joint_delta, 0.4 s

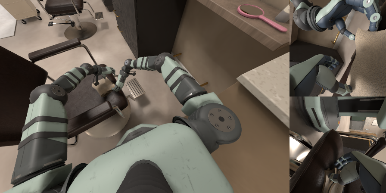R joints 85 10 38 50 -26 -62 -154, 538 8 10, 28 64 -71, -91 42 2, 24, tips 13 22 104, 17 59 106, 3 57 105, -11 58 102. L joints 92 0 24 43 -15 -30 -83, 657 20 18, 30 2 -95, -10 99 -1, 67, tips 12 1 104, 17 -78 106, 3 -78 105, -11 -79 102. Torso joints 378. Camera 110 -27 632, 39 -19 -90, -43 -90 0

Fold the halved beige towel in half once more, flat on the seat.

R462483539421513443506499t500500500i501499500m500500500r500499500 L497500501497499498500499t500499501i500500500m500500500r500500500
